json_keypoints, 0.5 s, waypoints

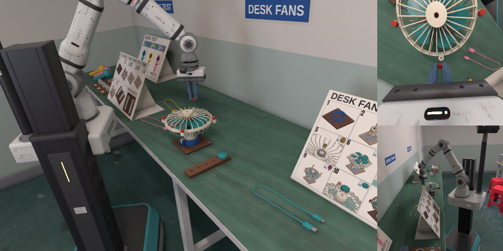R 57 -495 168, 0 1 -100, 27 96 0, 11. Base. Camera -1034 -479 603, 89 2 -46, -4 -99 -11
{"arm": {"points": [57.0, -496.1, 287.6, 52.5, -510.5, 167.5, 60.9, -480.3, 167.7]}, "base": [0.0, 0.0, 0.000]}

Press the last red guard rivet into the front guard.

{"arm": {"points": [57.9, -495.2, 269.2, 54.8, -504.8, 149.2, 60.1, -485.1, 149.2]}, "base": [-0.2, 0.0, 0.000]}
